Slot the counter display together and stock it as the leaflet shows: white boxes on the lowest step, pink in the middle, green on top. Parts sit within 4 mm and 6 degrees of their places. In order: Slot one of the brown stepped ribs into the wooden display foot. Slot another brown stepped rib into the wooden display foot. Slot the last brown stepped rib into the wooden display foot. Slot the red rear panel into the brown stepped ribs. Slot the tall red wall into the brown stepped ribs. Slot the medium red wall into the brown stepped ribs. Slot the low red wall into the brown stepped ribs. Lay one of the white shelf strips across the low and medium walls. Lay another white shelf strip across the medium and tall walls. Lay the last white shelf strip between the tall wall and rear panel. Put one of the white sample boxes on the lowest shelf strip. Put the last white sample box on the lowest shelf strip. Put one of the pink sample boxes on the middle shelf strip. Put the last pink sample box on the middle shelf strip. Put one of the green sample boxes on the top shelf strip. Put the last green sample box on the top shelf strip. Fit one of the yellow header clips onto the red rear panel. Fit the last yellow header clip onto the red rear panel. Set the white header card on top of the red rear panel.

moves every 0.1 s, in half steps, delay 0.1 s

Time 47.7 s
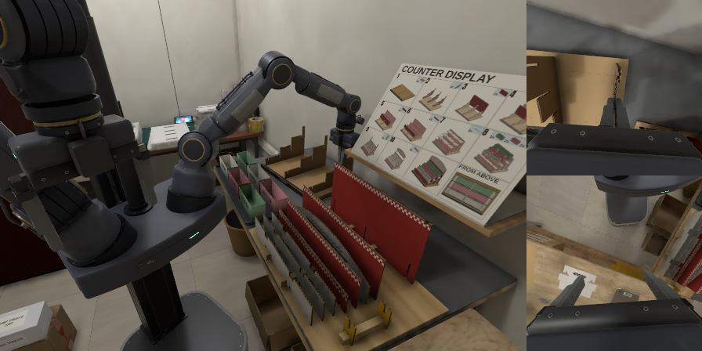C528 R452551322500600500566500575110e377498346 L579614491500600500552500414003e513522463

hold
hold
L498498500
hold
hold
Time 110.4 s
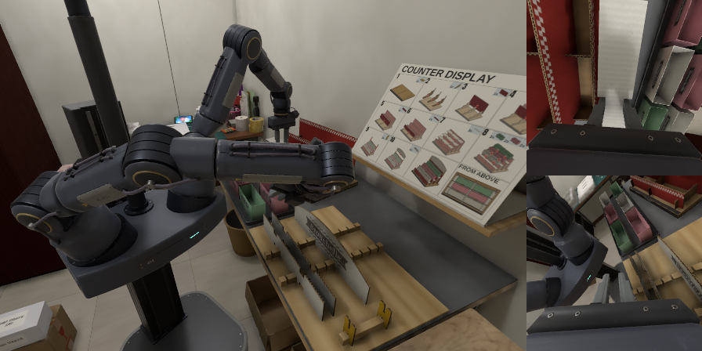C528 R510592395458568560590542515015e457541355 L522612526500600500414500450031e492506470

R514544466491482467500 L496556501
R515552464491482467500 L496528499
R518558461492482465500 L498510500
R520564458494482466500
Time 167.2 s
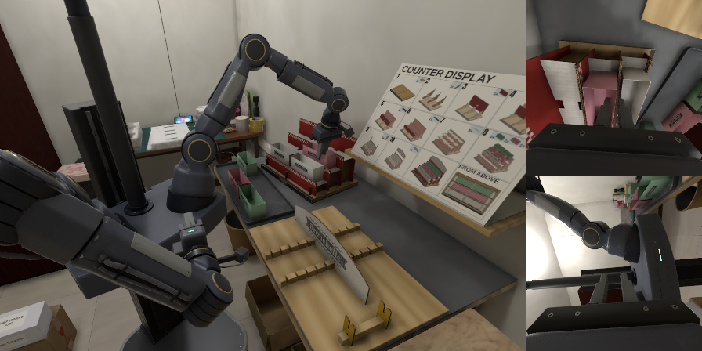C528 R456595381464500593500600500022e427536316 L558602491487596523414501449013e495509476

L489438504498482500500
L478444513498472500500
L468454521498466500500
L458476531500462500500
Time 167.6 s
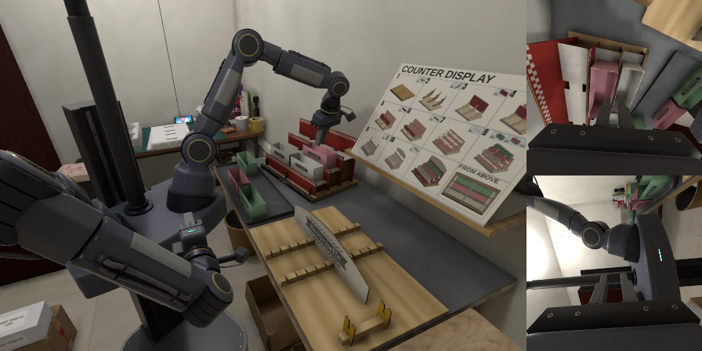C528 R456595381464500593500600500022e427536316 L554591493484597519425501434013e490506476

L450496535501462502500
L441518541503462505500
L433532541503462505500
L421542539503460505500
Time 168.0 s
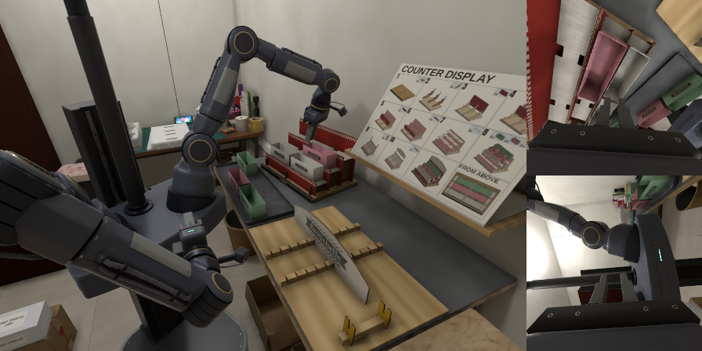C528 R456595381464500593500600500022e427536316 L543594501477596515445500416013e487505477

L412544532503460503500
L405540529501460502500
L404536522501462502500
L397532517500460502500
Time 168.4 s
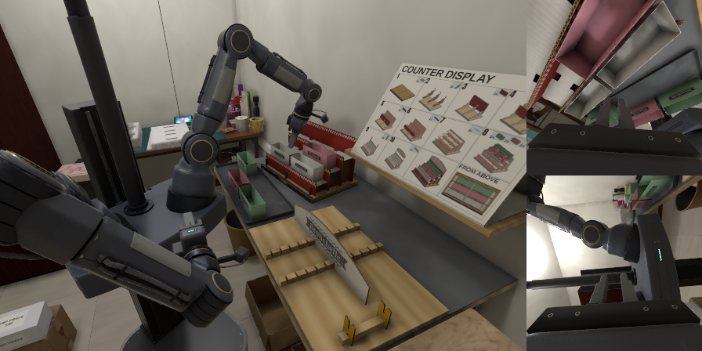C528 R456594381464500593500600500022e427536316 L525603507472595509471501404013e482502477

L393530509500462500500
L389526507500462498500
L386526504500462498500
L387526502500462498500
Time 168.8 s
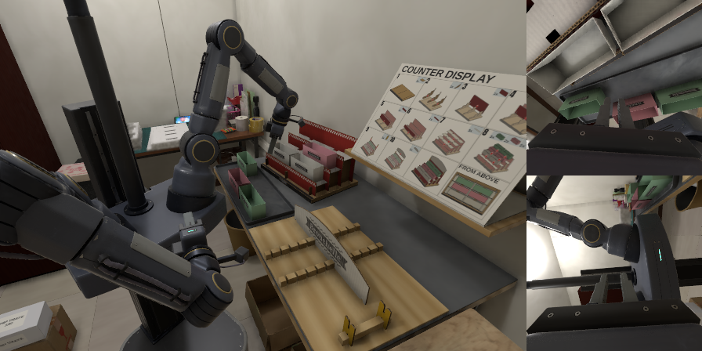C528 R456594381464500593500600500022e427536316 L502609509471596501498501400013e474499475

L385526497499462498500
L386522495499462496500
L390520494501464496500
L404520496502468499500
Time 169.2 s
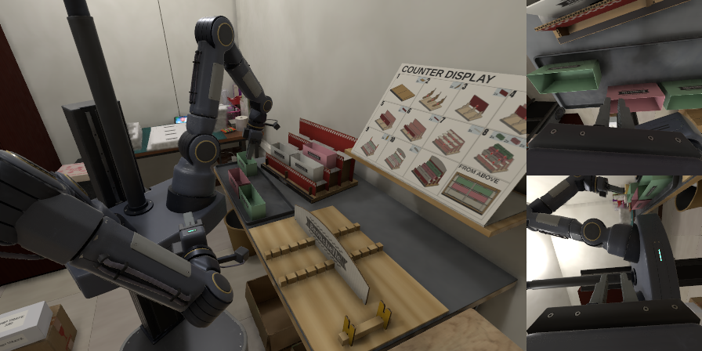C528 R456594381464500593500600500022e427536316 L479614508474596494525500403013e468496472

L425522496500474498500
L453526499500484500500
L479526501500494500500
L496518501
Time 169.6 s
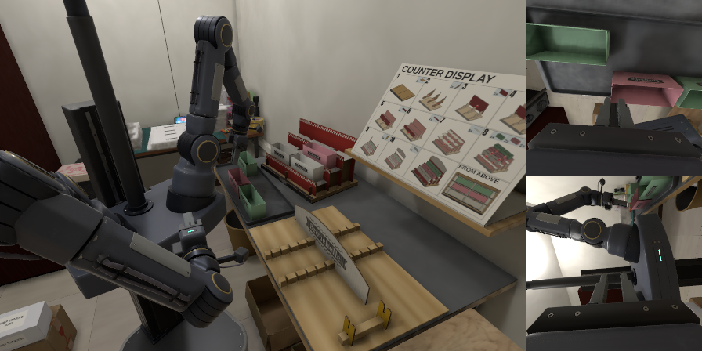C528 R456595380464500593500600500022e427536316 L469620507476597491537500407013e470497473

hold
hold
hold
L496520501
L496542501
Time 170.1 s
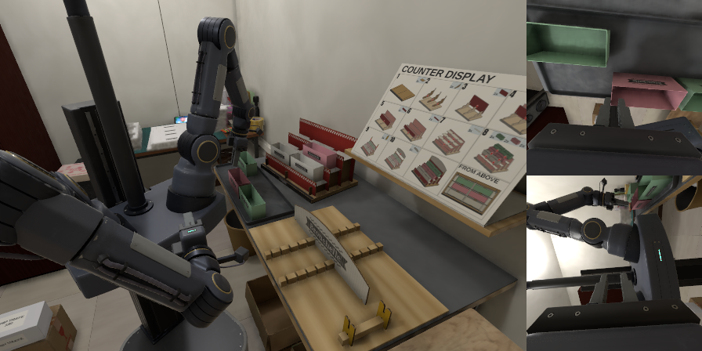C528 R456595380464500593500600500022e427536316 L469621508476597491537501407013e472498474

L496550501
L496540501
L496522499
hold
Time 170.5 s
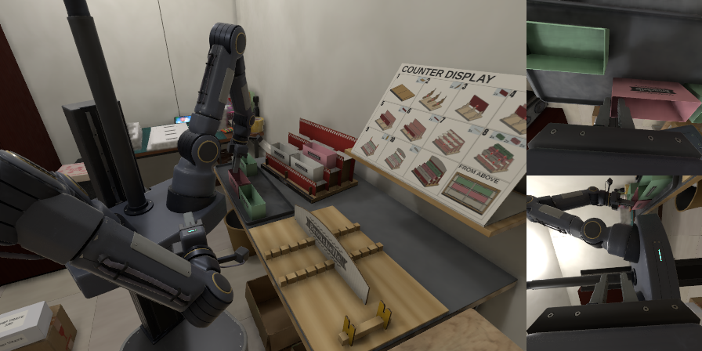C528 R456595381464500593500600500022e427536316 L469630508475596491537500407013e479503480

hold
L498498501500500500487
hold
hold
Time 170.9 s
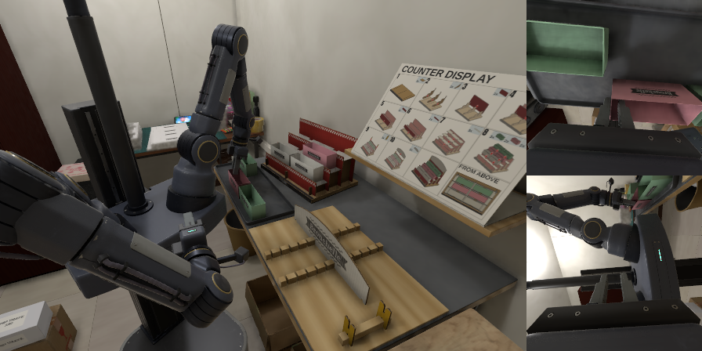C528 R456595381464500593500600500022e427536316 L469630508475596491537501407013e479503480

hold
hold
hold
hold
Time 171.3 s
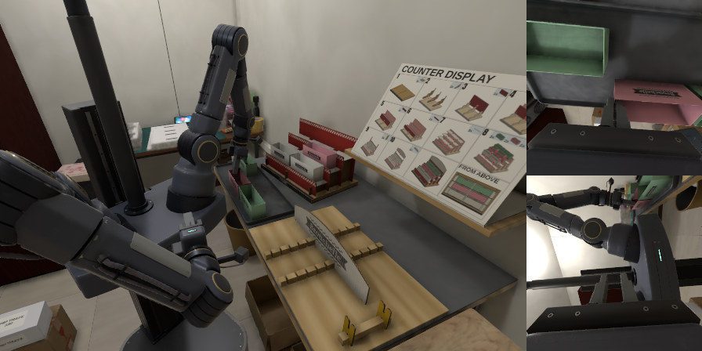C528 R456595381464500593500600500022e427536316 L469630508475596491537500407002e479503480

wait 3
L498500501
hold
hold
L498482500
L500464502
L502452511499500506500
L505448522495498513500
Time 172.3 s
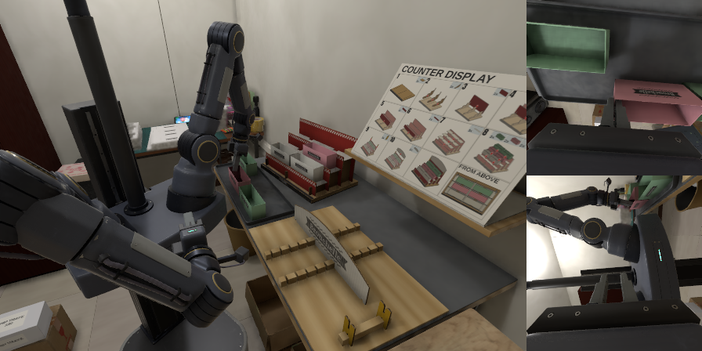C528 R456595380464500593500600500022e427536316 L469624508474596491537501407002e475500477

L514432538491496522500
L521418550487496528500
L527410558487494528500
L532414557491492522500
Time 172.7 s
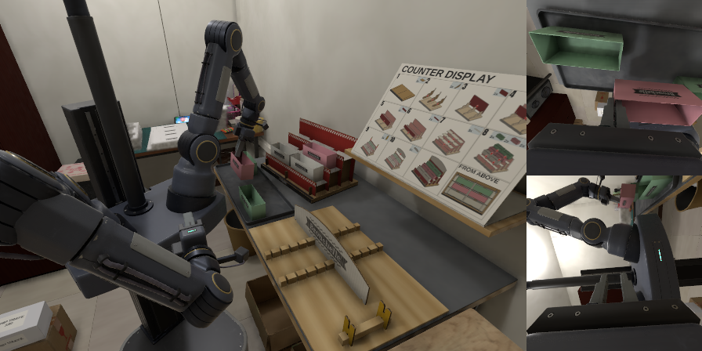C528 R456595381464500593500600500022e427536316 L474609518459590483539500408002e476500477

L537414558495492511500
L544416556500490500500
L557418553505490487500
L570426550511490478500
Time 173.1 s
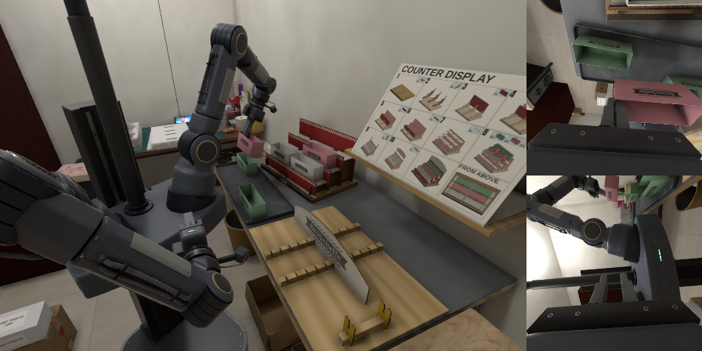C528 R456595381464500593500600500022e427536316 L483592529459589480545501411002e478502479

L583436549514490475500
L589448548512492474500
L596458546509494481500e523520524
L600466546507496487500
